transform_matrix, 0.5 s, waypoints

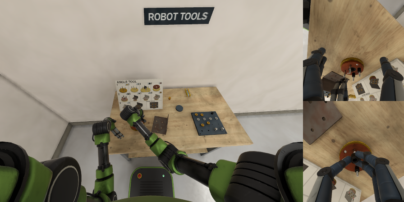R 490 100 89, 0 0 -100, -75 66 0, 6, tips 0 -12 144, 12 12 146, -12 9 146. L 427 262 97, 13 -22 -97, 86 50 0, 126, tips 0 75 145, 12 -74 147, -12 -74 147. Base. Head 0 52. Camera 108 2 846, 62 0 -78, 0 -100 0
right matrix: -0.659 -0.752 0.003 0.490 -0.752 0.659 0.000 0.100 -0.002 -0.002 -1.000 0.089; gripper: 0.006; thumb: 0.000 -0.012 0.144; index: 0.012 0.012 0.146; middle: -0.012 0.009 0.146
left matrix: -0.487 0.864 0.132 0.427 0.834 0.504 -0.225 0.262 -0.261 0.001 -0.965 0.097; gripper: 0.126; thumb: 0.000 0.075 0.145; index: 0.012 -0.074 0.147; middle: -0.012 -0.074 0.147
base: 0.000 0.000 0.000
head: 0.001 0.901

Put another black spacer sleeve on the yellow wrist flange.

right matrix: -0.659 -0.752 0.003 0.491 -0.752 0.659 0.000 0.100 -0.002 -0.002 -1.000 0.085; gripper: 0.000; thumb: 0.000 0.000 0.139; index: 0.012 0.000 0.140; middle: -0.012 -0.001 0.142
left matrix: -0.487 0.863 0.132 0.427 0.833 0.505 -0.225 0.262 -0.261 0.000 -0.965 0.098
base: 0.000 -0.001 0.000
head: -0.014 0.897
